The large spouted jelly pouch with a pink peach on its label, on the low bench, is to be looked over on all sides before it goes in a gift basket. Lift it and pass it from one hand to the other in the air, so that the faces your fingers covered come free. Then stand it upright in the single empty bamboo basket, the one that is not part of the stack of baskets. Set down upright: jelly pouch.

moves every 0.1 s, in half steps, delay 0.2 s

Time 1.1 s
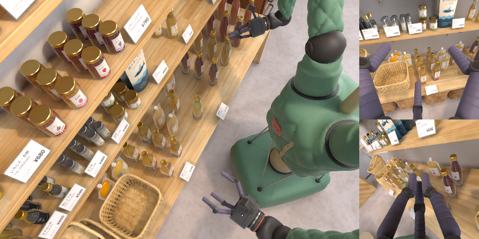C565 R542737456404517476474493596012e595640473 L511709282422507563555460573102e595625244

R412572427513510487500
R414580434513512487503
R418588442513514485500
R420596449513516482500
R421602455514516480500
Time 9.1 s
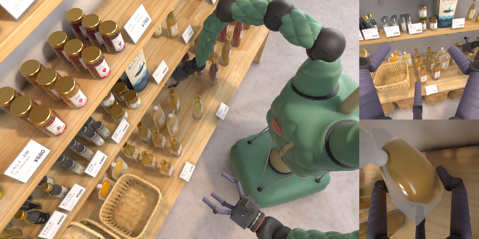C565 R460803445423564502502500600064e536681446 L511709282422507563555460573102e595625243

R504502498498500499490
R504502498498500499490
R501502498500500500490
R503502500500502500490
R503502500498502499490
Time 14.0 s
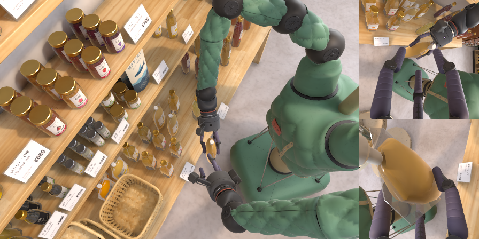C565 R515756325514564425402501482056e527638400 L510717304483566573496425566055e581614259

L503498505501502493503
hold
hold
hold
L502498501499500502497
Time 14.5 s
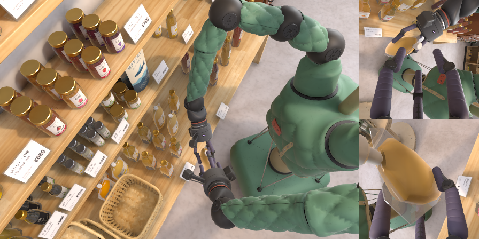C565 R511756319520564426403500475056e525639396 L511718306490567574491426566055e579615260

hold
hold
hold
L503496500500500500506
L503498503
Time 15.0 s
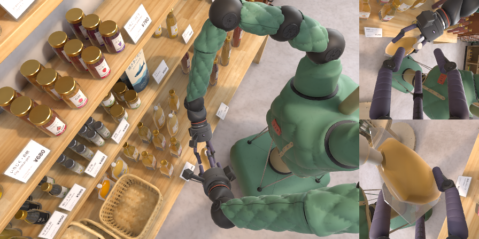C565 R511756319520564426403500475056e525639396 L511718306490567573491426567054e579615260

L501508511
L499520523503500500500
L497538541
L495550553
L495550556
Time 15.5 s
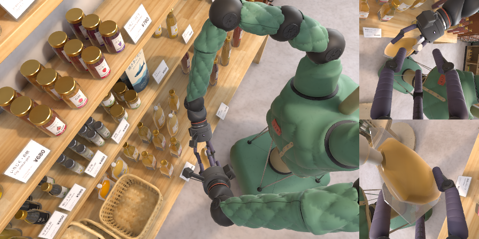C565 R511756319520564426403500475056e525639396 L510721309490567574491425566054e577617261

L496542549
L497526531
L499514517
L501504508
hold
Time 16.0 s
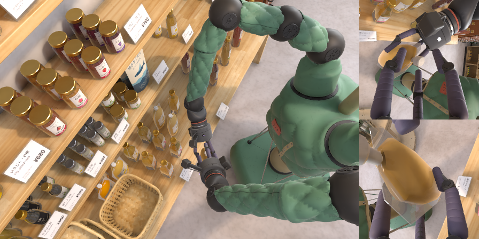C565 R511756319520564426403500475056e525639396 L509730318490567574491425566054e571622264

hold
L502498501500500500460
L503498500500500500460
L503496500500500500460
L503496500
hold
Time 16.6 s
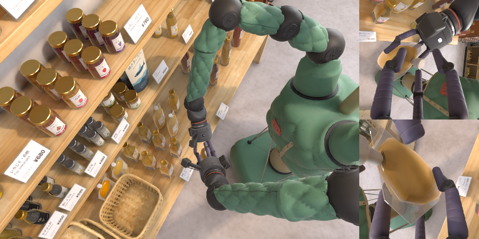C565 R511756319520564426403500475056e525639396 L509730318490566574491425566054e571622264

L502498501500500500460
R500496500500500500500 L502496501501500498472
hold
hold
hold
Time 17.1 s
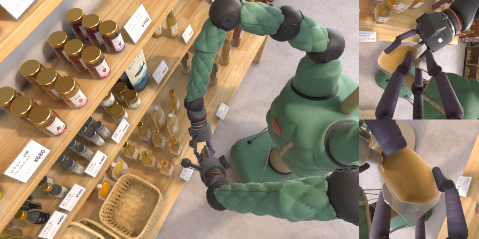C565 R511756319520564426403500474055e525639396 L509730318490566574491425566026e570622264

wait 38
R503496500500500500490
hold
hold
hold
hold
hold
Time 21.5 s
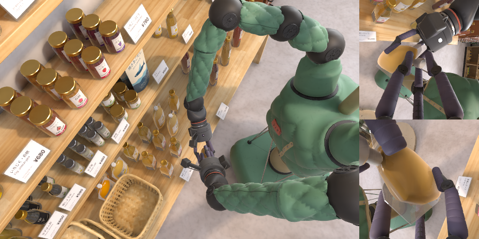C565 R511756319520564426403500474054e525639396 L509730318490566574490425566026e570622264

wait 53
R500498500502500501537
hold
hold
L504496501500500500500
R503498500 L503496500
hold
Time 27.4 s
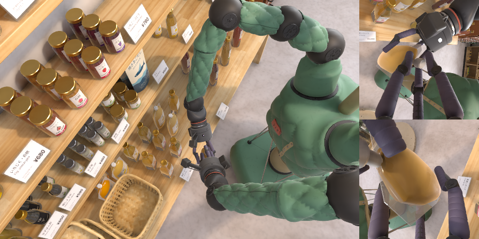C565 R511756319520564426403500474080e525639396 L509731318491566574490425566026e570622264

hold
hold
R502494504
R500486513
R494472529
R487454549 L498494499
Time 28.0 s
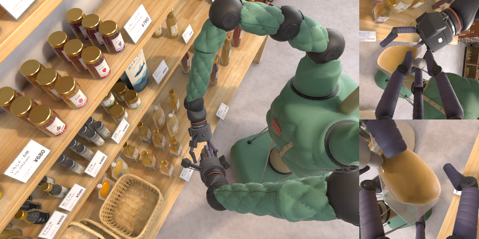C565 R511755320520564426403500474092e526638396 L509731318490566574490425566026e570622264

R483440567 L491496495500494500500
R479430579 L478496489500486500500
R483432577 L462498484500476500500
R486442564 L441500474500468500500
R491460545 L428502468500460500500
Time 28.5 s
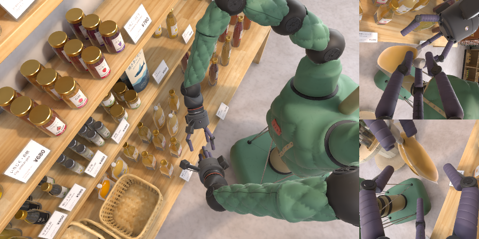C565 R507744333519564426403500475092e531629406 L506731317486566573486425565026e570623264

R495476525 L417502462500454500500
L415500458499450502500
L414500457499450502500
L414500457500448500500
L412502458500450500500
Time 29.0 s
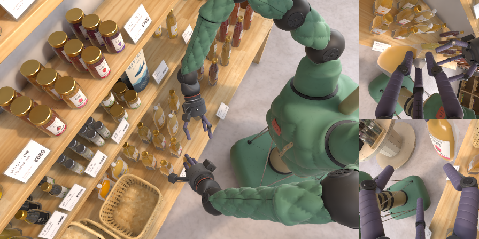C565 R506739339520564426403500474092e534626410 L488732309463566565467425557026e569625263

L412502458500450500500
L412500458500450500500
L414500457500448500500
L415500458500448500500
L415500458499450502500
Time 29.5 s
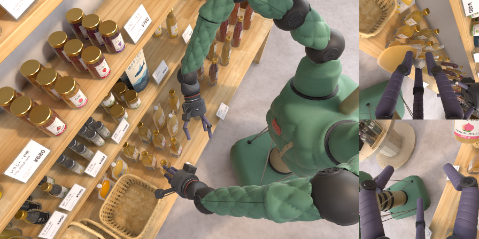C565 R506739339520565426403500474092e534626410 L470734301443567548448425542026e565629265

L414498457499450502500
L414500457499450502500
L415500458500450500500
L416500457500450500500
L418498458500450500500
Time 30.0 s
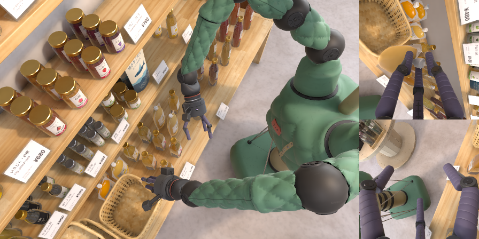C565 R506739339520565426403500474092e534626410 L451735291429567524437425521026e560636271

L420500459500450500500
L424506460502452501500
L430522465500458503500
L440546469500468503500
L455574476499478502500
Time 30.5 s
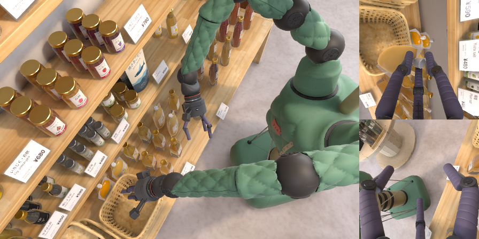C565 R506739339520565426403500474092e534626410 L434738283426567498433426498026e554651281

L470600483
L485616490
L494620495500498503500
L498610499
L503594500
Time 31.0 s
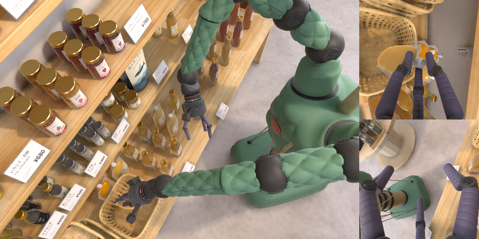C565 R505739339520565426403500474092e534626410 L427759280426567491433426492026e548675285

L504574498
L503548500
L503526500
L503510500
L506502499
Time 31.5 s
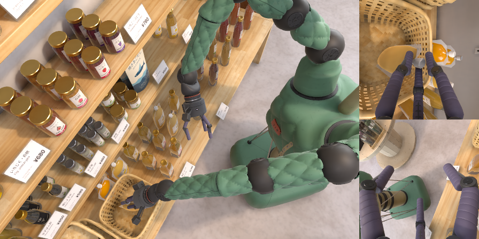C565 R505739339520564426403500474092e534626410 L426775280426566491434425492026e547690288

hold
hold
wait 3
L508498499
L510496501
R504496498
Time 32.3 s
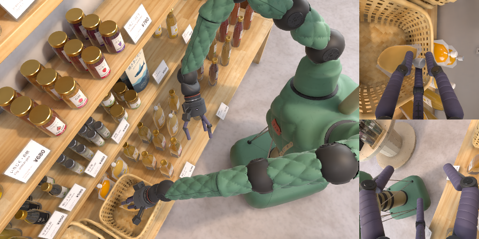C565 R506739339520564426403500474092e534626410 L426776279425566491434425492026e548691288

hold
hold
hold
hold
hold
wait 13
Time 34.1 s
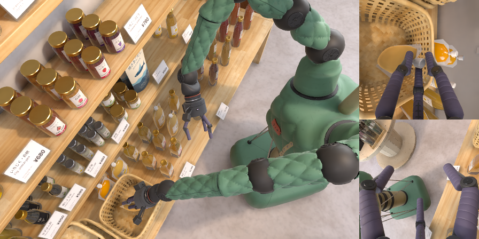C565 R506739339520564426403500474092e534626410 L427776280426566491434425492026e548691288

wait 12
L506496499500500500527
hold
hold
hold
L503496500
hold
hold
L510488501
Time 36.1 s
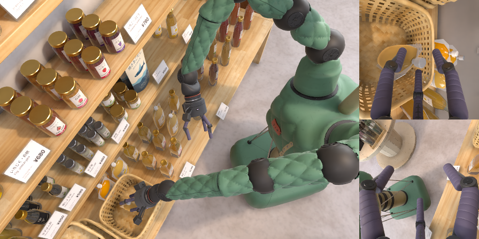C565 R506739339520564426403500474092e534626410 L427776279426566491434425492053e548691288

L519478503
L534460503
L550446505
L566432508
L576424509
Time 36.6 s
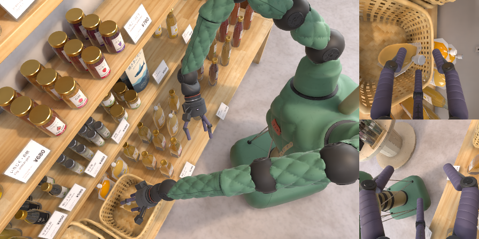C565 R506739339520564426403500474092e534626410 L430773280426566491434425492053e553686288

L578424510
L569432508
L553446508
L535466505
L519482503
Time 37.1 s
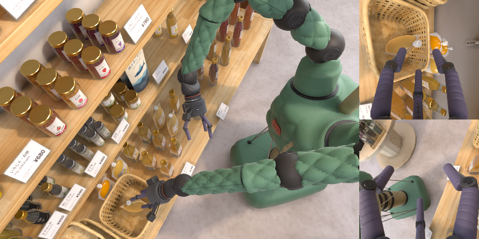C565 R506739339520564426403500474092e534626410 L445758282425566491435425492053e567672288

hold
hold
hold
hold
hold
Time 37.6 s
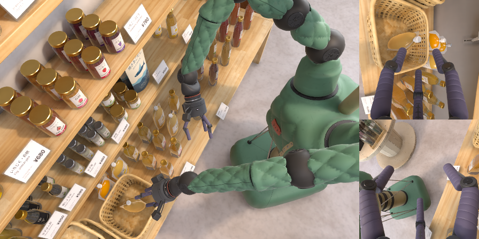C565 R506739339520564426403500474092e534626410 L448755282426566491434425492053e569670288

hold
L500494500
hold
hold
hold
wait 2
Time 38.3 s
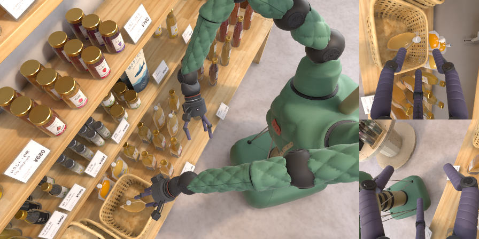C565 R506739339520564426403500474092e534626410 L447755282426566491434425492053e568670287

hold
hold
hold
hold
hold
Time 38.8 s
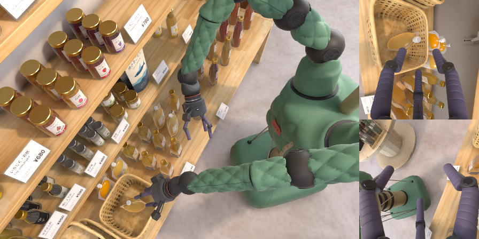C565 R506739339520564426403500474092e534626410 L447755282426566491434425492053e568670287

done
